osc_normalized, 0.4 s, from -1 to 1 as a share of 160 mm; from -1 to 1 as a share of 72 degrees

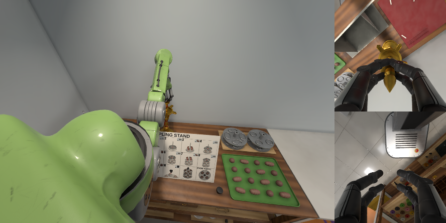R 193 -176 808, 0 0 -100, 0 100 0, 29, tips 18 -23 147, 18 23 146, -18 23 146, -18 -23 147. L 491 576 1165, 0 0 -100, -8 100 0, 0, tips 18 3 144, 18 -6 145, -18 -18 146, -18 17 145. Base. Head 50 42. Camera 87 66 1655, 48 57 -67, 77 -64 0

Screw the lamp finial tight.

[0.000, 0.000, 0.000, 0.000, 0.000, 0.000, 0.53, 0.000, 0.000, 0.000, 0.000, 0.000, 0.000, 0.000, 0.000, 0.000, 0.000, 0.000, 0.000, 0.007, 0.014, -0.001, -0.002, 0.001, -0.103, 1.00, 0.000, 0.000, 0.000, 0.000, 0.000, 0.000, 0.000, 0.000, 0.000, 0.000, 0.000, 0.000, 0.000, 0.000, 0.000, 0.000, 0.000]
